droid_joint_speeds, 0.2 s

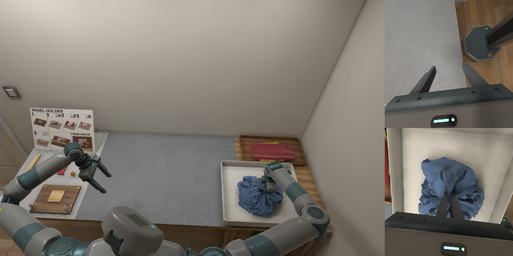R joints 81 67 -99 83 -98 66 -71, 624 -574 81, 14 -7 -99, -99 -2 -14, 9. L joints 67 64 -58 118 -82 88 -37, 510 290 245, 1 -34 -94, -100 -1 0, 84. Torso joints 760. Base. Camera -176 -174 1349, 71 3 -70, 6 -100 2

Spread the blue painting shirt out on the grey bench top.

[0.01, 0.01, 0.00, 0.00, 0.00, 0.01, -0.01, 0.94, 0.00, 0.00, 0.00, 0.00, 0.00, 0.00, 0.00, 0.34, 0.000, 0.000, 0.000, 0.00]
